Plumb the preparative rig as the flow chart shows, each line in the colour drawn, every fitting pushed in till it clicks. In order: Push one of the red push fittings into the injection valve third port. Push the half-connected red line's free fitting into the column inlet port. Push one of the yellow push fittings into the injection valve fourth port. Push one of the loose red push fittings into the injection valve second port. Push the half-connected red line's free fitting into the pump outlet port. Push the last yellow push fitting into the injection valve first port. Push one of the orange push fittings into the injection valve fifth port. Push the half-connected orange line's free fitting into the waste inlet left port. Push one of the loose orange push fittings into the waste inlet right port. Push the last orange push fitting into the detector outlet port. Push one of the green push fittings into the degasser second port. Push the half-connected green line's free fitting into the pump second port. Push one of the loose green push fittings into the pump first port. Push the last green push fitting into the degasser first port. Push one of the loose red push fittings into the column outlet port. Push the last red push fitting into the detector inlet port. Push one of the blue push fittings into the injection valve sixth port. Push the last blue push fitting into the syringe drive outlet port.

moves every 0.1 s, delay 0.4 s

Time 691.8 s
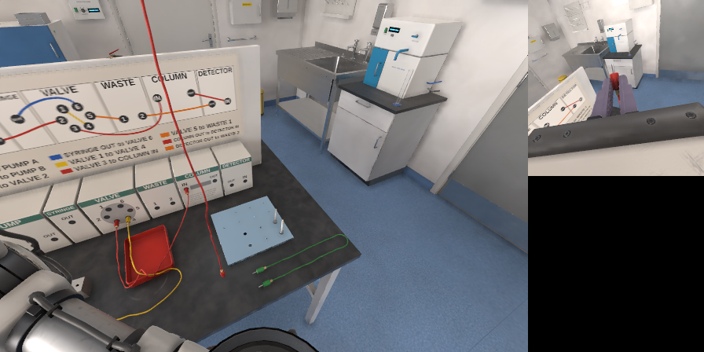C541 R473490325558513581581500442011e415570277 E500541

R500508500499499500500
R499507500499499501500
R499507500499498501500
R500507500
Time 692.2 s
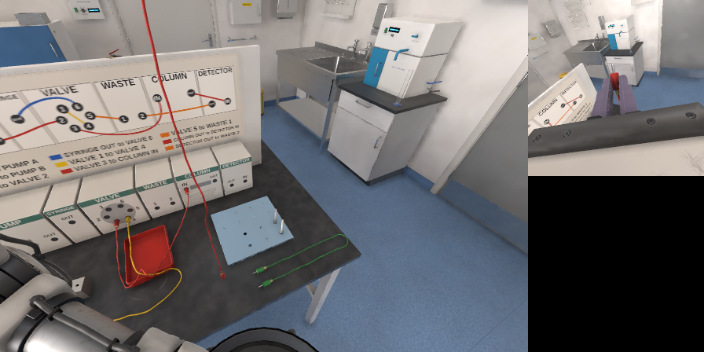C541 R473493325556515581582500443011e415572277 E500541

R500508500499499501500
R500512500498498501500
R498518500498497501500
R492527502497495502500e496517489
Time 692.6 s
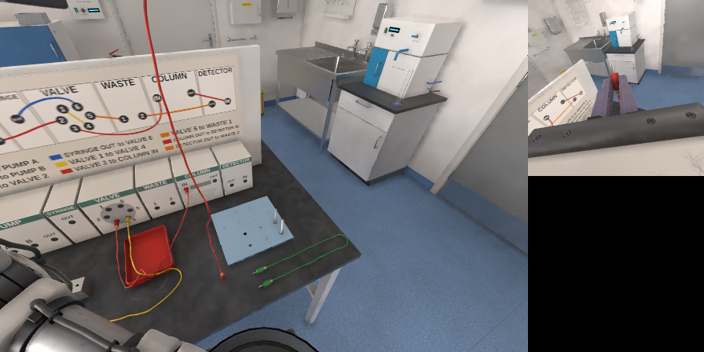C541 R472496325555516582583500445011e415573276 E500541

R485535505495494503500
R473541508493492504500
R464545510492490504500
R459546512492489504500e498530481
